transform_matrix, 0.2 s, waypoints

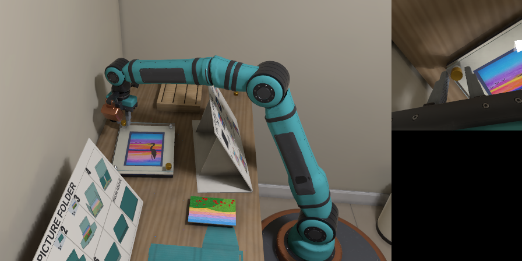R 782 388 54, 0 0 -100, -86 -51 0, 31. Base. Camera -342 1015 1001, 58 -53 -61, -65 -76 4
matrix: 0.508 -0.862 -0.004 0.782 -0.862 -0.508 0.004 0.388 -0.005 0.001 -1.000 0.054; gripper: 0.031
base: 0.000 0.000 0.000

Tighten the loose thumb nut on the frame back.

matrix: 0.834 -0.551 -0.006 0.782 -0.551 -0.834 0.001 0.388 -0.005 0.003 -1.000 0.053; gripper: 0.032
